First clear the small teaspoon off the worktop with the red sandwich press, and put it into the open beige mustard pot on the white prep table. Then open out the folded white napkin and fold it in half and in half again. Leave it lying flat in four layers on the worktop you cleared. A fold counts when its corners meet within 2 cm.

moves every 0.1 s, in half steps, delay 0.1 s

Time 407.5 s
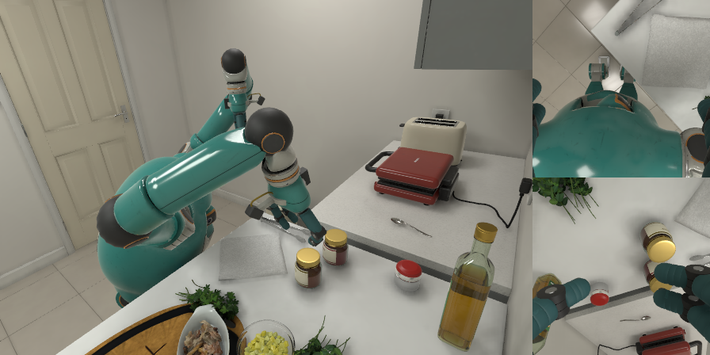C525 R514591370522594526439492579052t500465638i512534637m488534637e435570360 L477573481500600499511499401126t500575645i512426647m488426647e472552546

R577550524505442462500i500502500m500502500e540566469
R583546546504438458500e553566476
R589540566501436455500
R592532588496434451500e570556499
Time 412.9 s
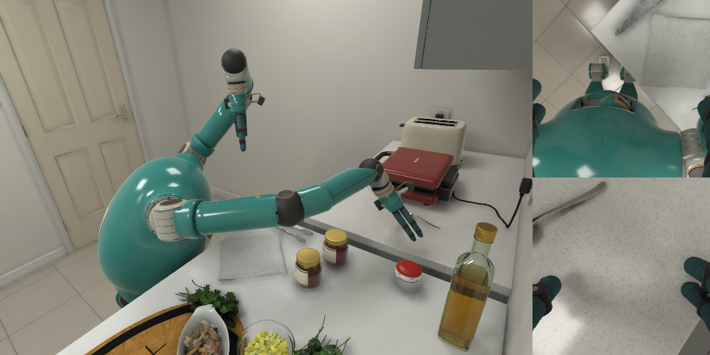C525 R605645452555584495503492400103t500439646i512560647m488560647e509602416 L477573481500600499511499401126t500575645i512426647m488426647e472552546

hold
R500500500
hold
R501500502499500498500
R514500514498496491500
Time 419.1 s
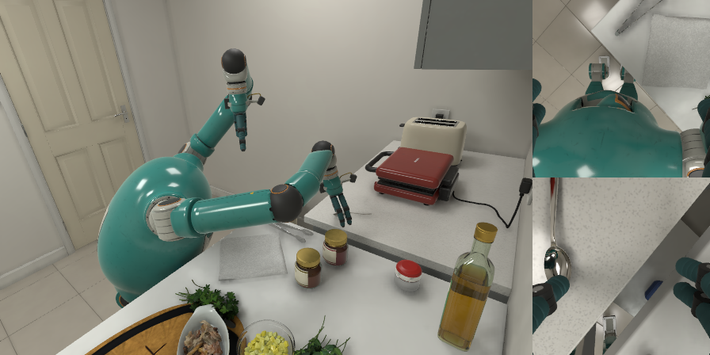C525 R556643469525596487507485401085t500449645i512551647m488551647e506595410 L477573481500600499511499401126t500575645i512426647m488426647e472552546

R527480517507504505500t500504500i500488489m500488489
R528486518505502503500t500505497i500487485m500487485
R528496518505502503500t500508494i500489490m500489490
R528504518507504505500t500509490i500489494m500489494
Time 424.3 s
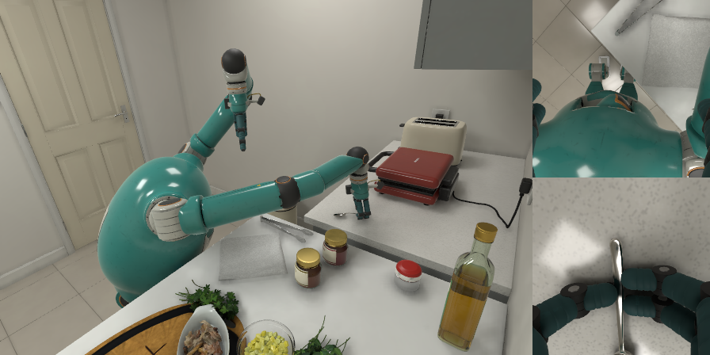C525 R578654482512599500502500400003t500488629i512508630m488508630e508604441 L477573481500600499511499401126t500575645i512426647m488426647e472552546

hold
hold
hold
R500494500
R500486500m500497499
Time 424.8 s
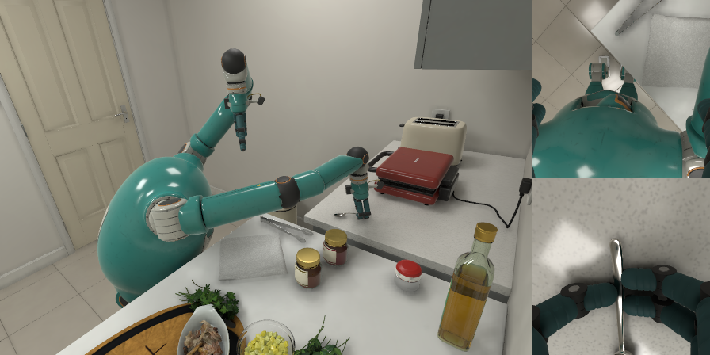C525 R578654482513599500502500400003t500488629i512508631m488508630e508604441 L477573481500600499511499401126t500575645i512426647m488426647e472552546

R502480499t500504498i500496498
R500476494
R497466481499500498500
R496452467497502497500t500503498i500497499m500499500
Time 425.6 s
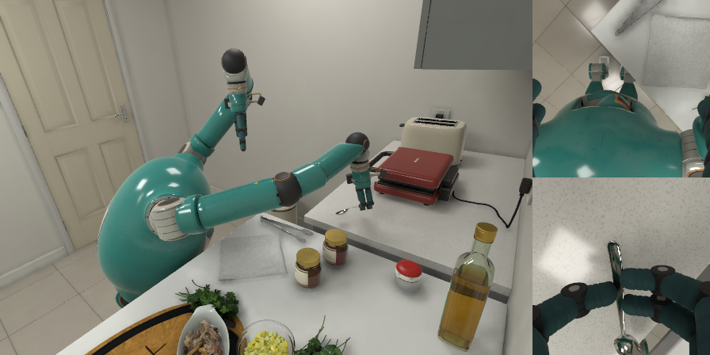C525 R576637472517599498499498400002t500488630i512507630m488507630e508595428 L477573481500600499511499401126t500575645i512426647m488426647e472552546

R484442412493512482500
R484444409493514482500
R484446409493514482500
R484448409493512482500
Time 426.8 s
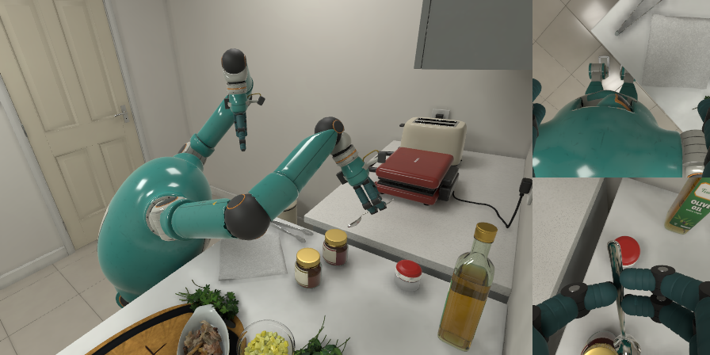C525 R566603410553580474468490406002t500488630i512507630m488507630e485583376 L477573481500600499511499401126t500575645i512426647m488426647e472552546

R482502395492512484500
R482508395492512484500
R482512395493512482500
R482512395494512484500
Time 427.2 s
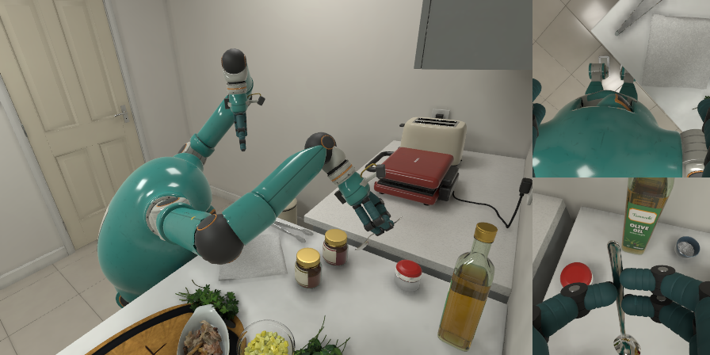C525 R563603387561571464458490410002t500488630i512507630m488507630e472586363 L477573481500600499511499401126t500575645i512426647m488426647e472552546

R482512395494512484500
R482514395493512482500
R482514395493510482500
R481512396493510482500
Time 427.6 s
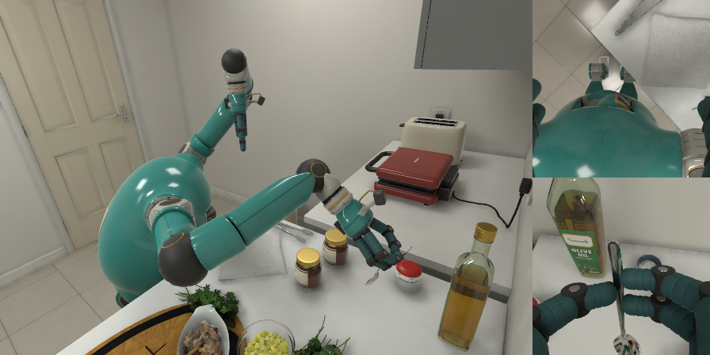C525 R559606363566561456449493414002t500488630i512507630m488507630e457589354 L477573481500600499511499401126t500575645i512426647m488426647e472552546

R481512396493512482500i500499500
R484512396494512484500
R485512401494510484500e454508489
R484512409494510484500
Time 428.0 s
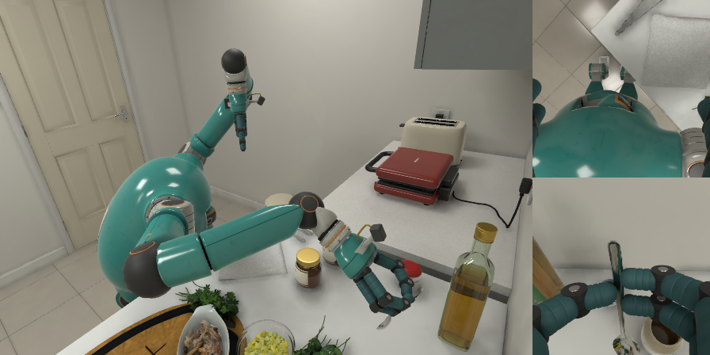C525 R556608340569550447441496419002t500488630i512507631m488507630e444590350 L477573481500600499511499401126t500575645i512426647m488426647e472552546

R488508429495508488500
R492508450496506493500
R497502474
R498502491
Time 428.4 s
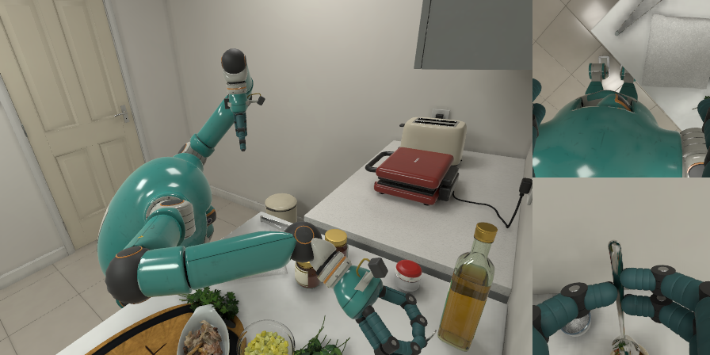C525 R553610323570542442436499423002t500488630i512508631m488507630e438591349 L477573481500600499511499401126t500575645i512426647m488426647e472552546

hold
hold
R500518506500500497500
R499536511
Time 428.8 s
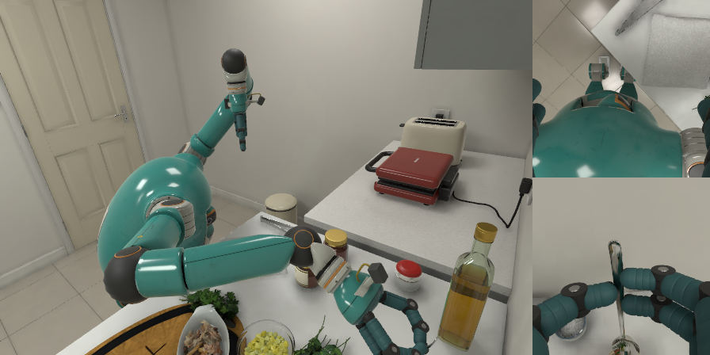C525 R553611322570541442436499423002t500488630i512508631m488507630e437591349 L477573481500600499511499401126t500575645i512426647m488426647e472552546

R496542511
R496542508
R495542504
R495542504
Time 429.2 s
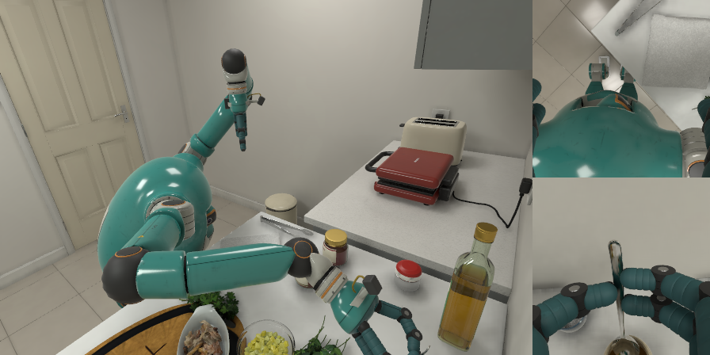C525 R552619324570541442436500423002t500488630i512508631m488507630e437591349 L477573481500600499511499401126t500575645i512426647m488426647e472552546

R495538504
R497534505
R498522504
hold
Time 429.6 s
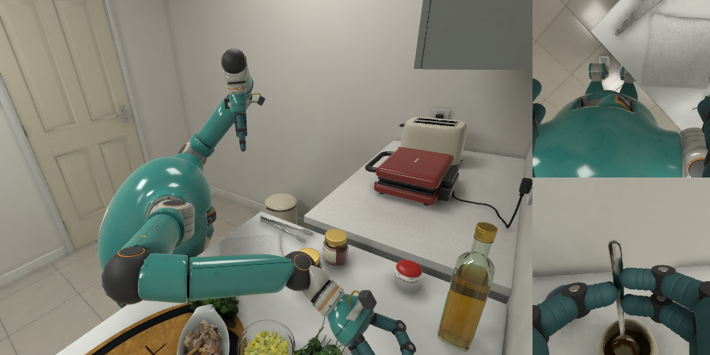C525 R551628325570541442436500423002t500488630i512508631m488507630e437591349 L477573481500600499511499401126t500575645i512426647m488426647e472552546

hold
R499500498
hold
R500502500
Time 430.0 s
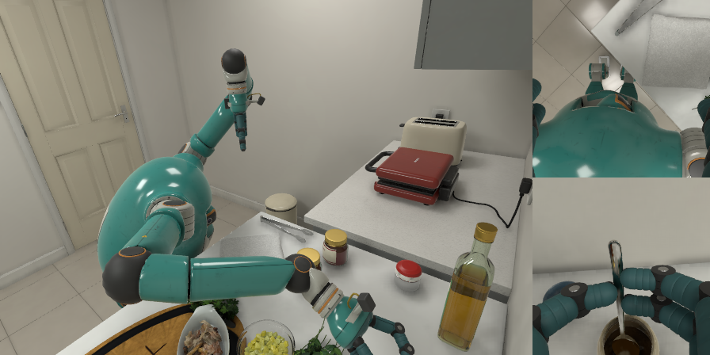C525 R551629325570541442436500423002t500488630i512508631m488507630e437591349 L477573481500600499511499401126t500575645i512426647m488426647e472552546

R500504500
R498508501
R498510501
R498510501
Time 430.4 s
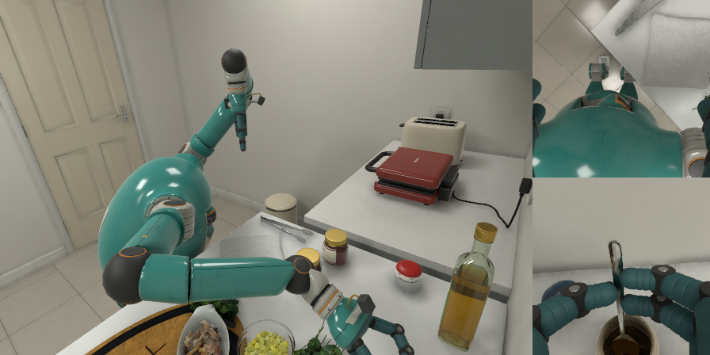C525 R551630325570541442436500423002t500488630i512508631m488507630e437591349 L477573481500600499511499401126t500575645i512426647m488426647e472552546

R498510501
R498510501
R498510501
R500510500
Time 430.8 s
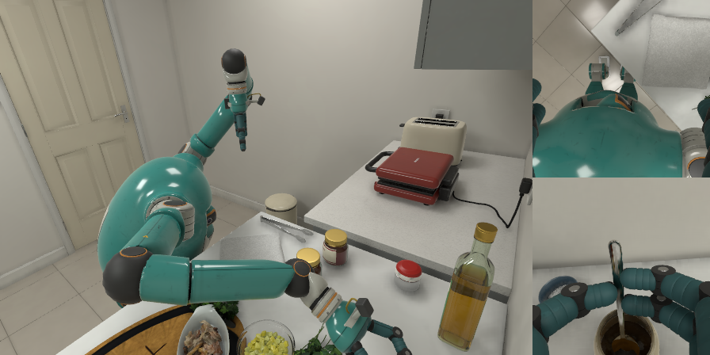C525 R550632326570541442436500423002t500488630i512508631m488507630e437591349 L477573481500600499511499401126t500575645i512426647m488426647e472552546

R500510500
R498510501
R498510501
R500498500t500504498m500498498
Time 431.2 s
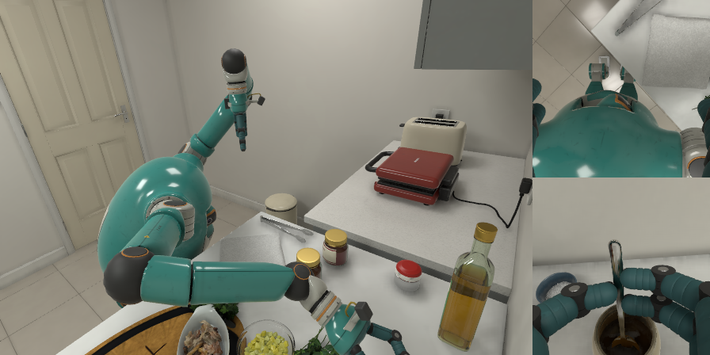C525 R550634326570541442436500423002t500488630i512508631m488507630e437591349 L477573481500600499511499401126t500575645i512426647m488426647e472552546

hold
hold
Ri500498499
Rt500503498
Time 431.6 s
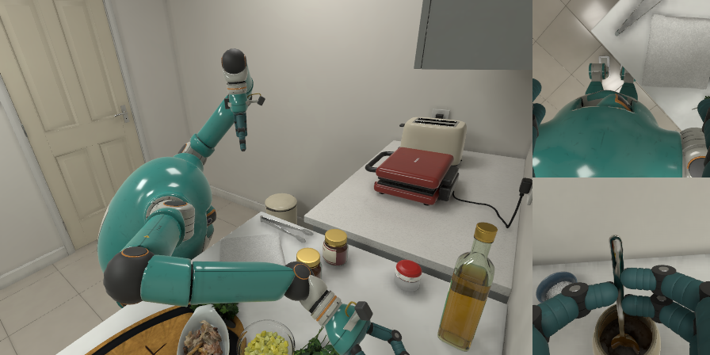C525 R550634326570541442436500423002t500489630i512508631m488507630e437591349 L477573481500600499511499401126t500575645i512426647m488426647e472552546

R500500500
Rt500502498m500498499
Rt500501500i500499500m500499500
Rt500499500i500501500m500501500
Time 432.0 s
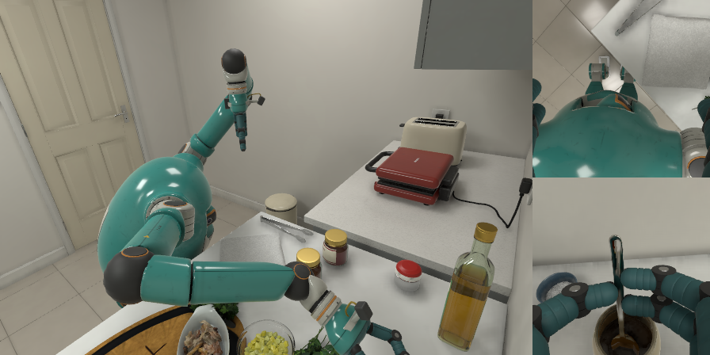C525 R550634326570541442436500423002t500489630i512508631m488507630e437591349 L477573481500600499511499401126t500575645i512426647m488426647e472552546

Rt500498500i500503500m500503500
Rt500496500i500504500m500504500
Rt500492500i500510500m500509500
Rt500491500i500511500m500511500
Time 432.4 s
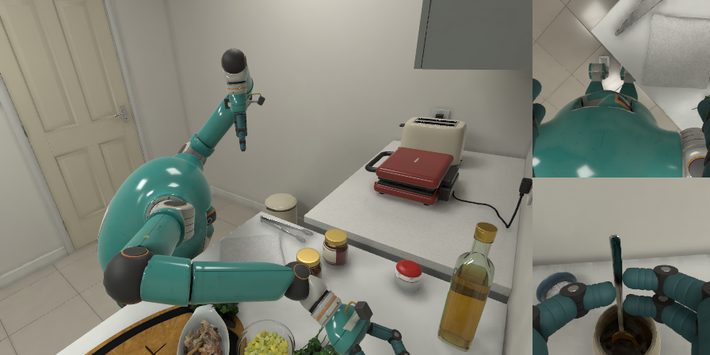C525 R550634326570541442436500423006t500487630i512510631m488510630e437591349 L477573481500600499511499401126t500575645i512426647m488426647e472552546

hold
hold
hold
hold
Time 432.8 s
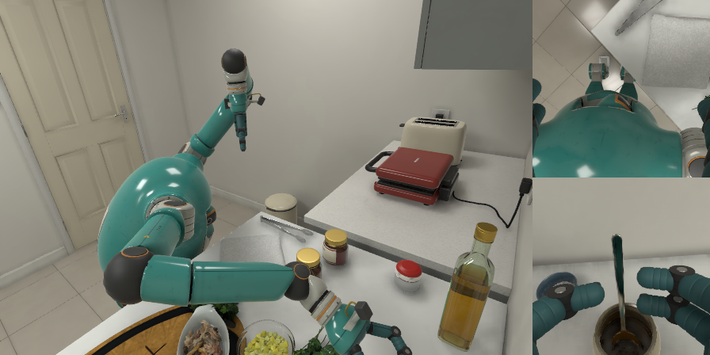C525 R550634326570541442436500423024t500478630i512520631m488520630e437591349 L477573481500600499511499401126t500575645i512426647m488426647e472552546

hold
hold
hold
hold
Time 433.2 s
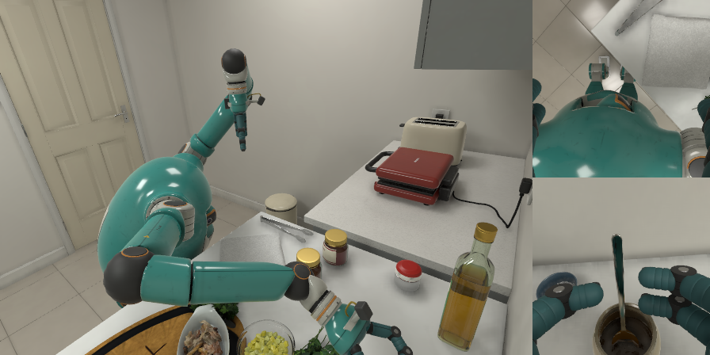C525 R550634326570541442436500423026t500478630i512521631m488520630e437591349 L477573481500600499511499401126t500575645i512426647m488426647e472552546

hold
hold
hold
hold
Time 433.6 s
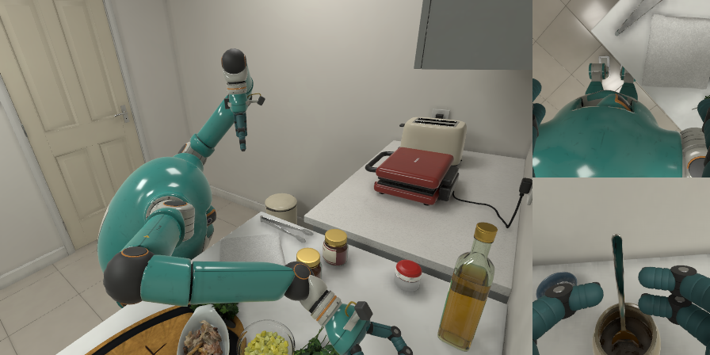C525 R550634326570541442436500423026t500478630i512521631m488520630e437591349 L477573481500600499511499401126t500575645i512426647m488426647e472552546

hold
hold
hold
hold
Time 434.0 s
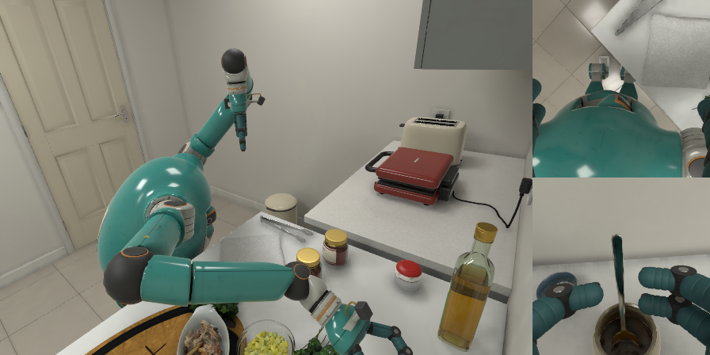C525 R550634326570541442436500423026t500478630i512521631m488520630e437591349 L477573481500600499511499401126t500575645i512426647m488426647e472552546

R491488508t500497500i500503500m500504501 L505510493500490500500t500495500i500505500m500505500
R480476517 L510522487500480500500t500488500i500512500m500512500
R475470521 L513528481500476500500t500488500i500512500m500512500
R474466522m500501500 L515530480500474500500t500490500i500511500m500511500
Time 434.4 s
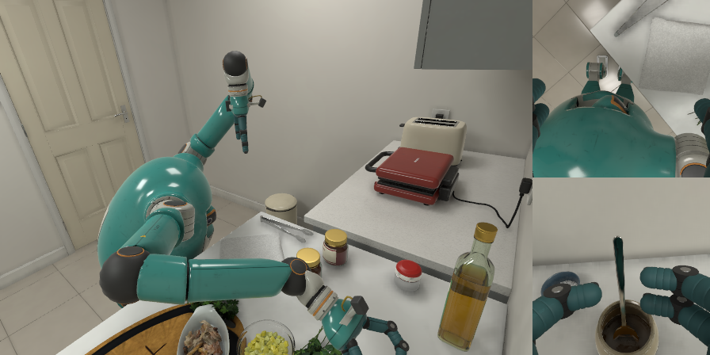C525 R548631328570541442436500423030t500476630i512523631m488523631e435590349 L478576480500600500518499402121t500570646i512432647m488432647e472552546

R478466524 L516532479500472500500t500493500i500511500m500511500
R483466527501498502500 L516534476500470500500t500495500i500511500m500511500
R490468532504496505500 L518542472500468500500t500495500i500511500m500511500
R495468535505492509500 L521550466500466500500t500494499i500511498m500511498
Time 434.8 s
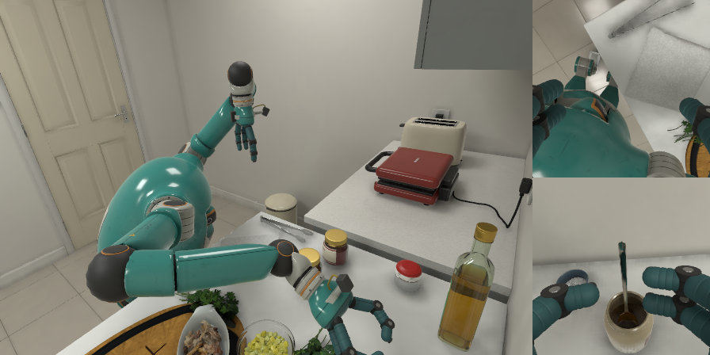C525 R543623333571541442437500423032t500475630i512524631m488524631e430589349 L481583475500600500539500408095t500559646i512446647m488446647e474554543

R501468538506490510500 L522552464500464500500t500492500i500511494m500511494
R502466537507492512500 L522552464500462500500t500492500i500512489m500512489
R504466539507492512500 L522552464500462500500t500491499i500513486m500513486
R504468539508490509500 L522552464500462500500t500491495i500511489m500511489
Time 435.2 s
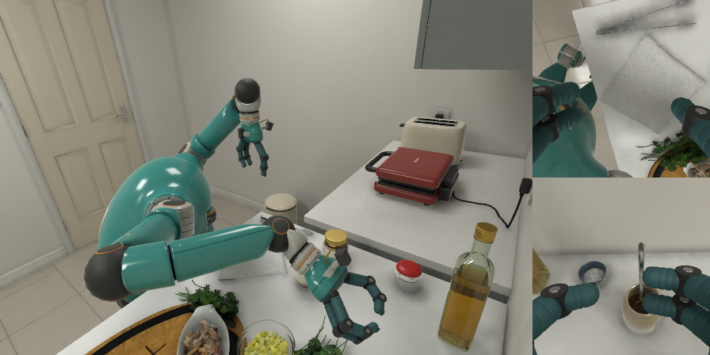C525 R543616341570549448441499419032t500475630i512524631m488524631e430589349 L486594467500600500563500422073t500551646i512461641m488461641e476556538

R504470539508490509500 L520552462500464500500t500491492i500503494m500503494
R505472540507492512500 L519552463500464500500t500491488i500502498m500502498
R508474540507492512500 L520552465500464500500t500488488i500503500m500503500e504512471
R512474542508492509500 L520554468500464500500t500490492i500503500m500503500e504512473
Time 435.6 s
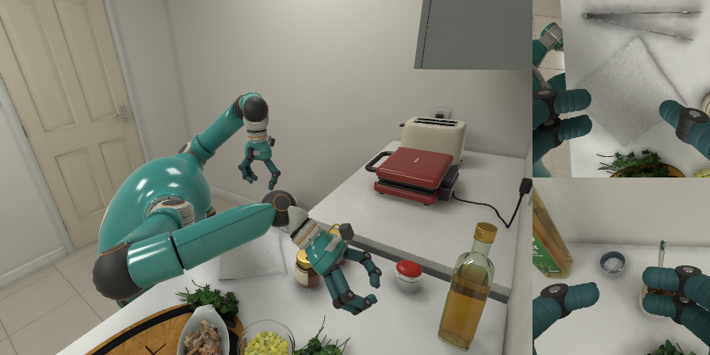C525 R544610350569557456447499415032t500475630i512524631m488524631e434589350 L490606459499600501582501443052t500538638i512470631m488470631e478560531

R514474545508492509500 L517554470500466500500t500496500i500503499m500503499
R518476553507490512500 L515556472500468500500t500495501i500508497m500508497
R523478562509488514500 L517558473499468498500t500502499i500501500m500501500
R529480569510488515500 L515558474499470498500t500500497i500499501m500499501
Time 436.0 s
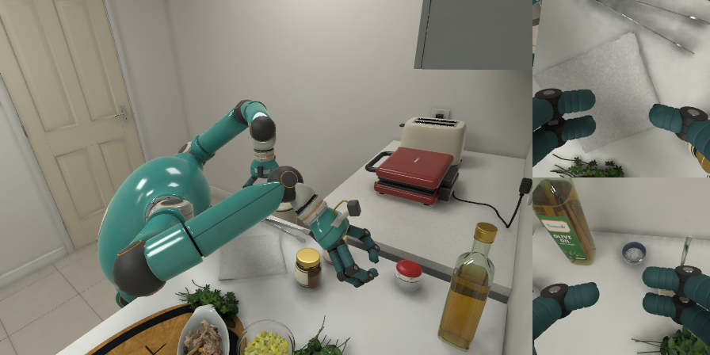C525 R547604361567565465453500412032t500475630i512524631m488524631e443588351 L494618452499600501594502467038t500530632i512474630m488474630e480563524

R533482571510488515500 L514560476500472500500t500500498
R536484571509488514500 L514562476500472500500
R538486573509488514500e571490535 L512562477500472500500
R536486571510488512500 L510560478500472500500t500499500
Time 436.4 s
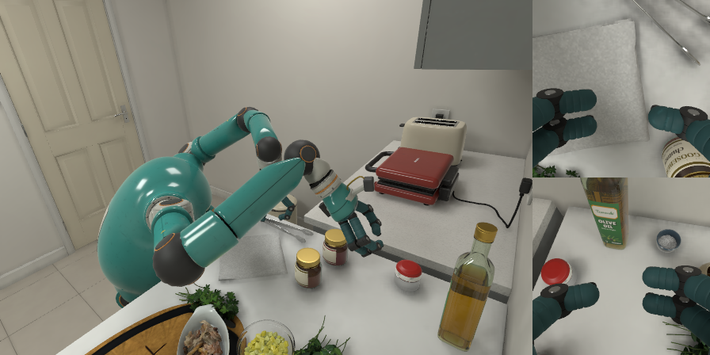C525 R554600377562575476462502408032t500475630i512524631m488524631e459588356 L498631446499600500599502489038t500529630i512474631m488474631e482569518

R530488561509490511500 L510552481498476501500
R524492548506492510500 L507538484497482500500
R515494527 L504522492499488498500
hold
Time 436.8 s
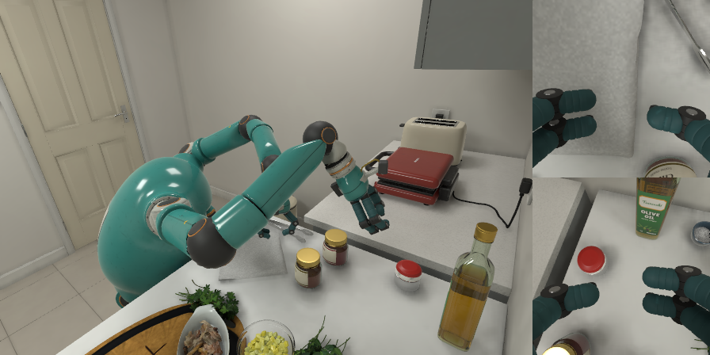C525 R560598390556581485468504405032t500475630i512524631m488524631e472586363 L500643442498600500600502507037t500528630i512474631m488474631e483575514

R500500500502500499500
hold
L502502499501502502500
L505512496501500507500t500497499i500502499m500502499
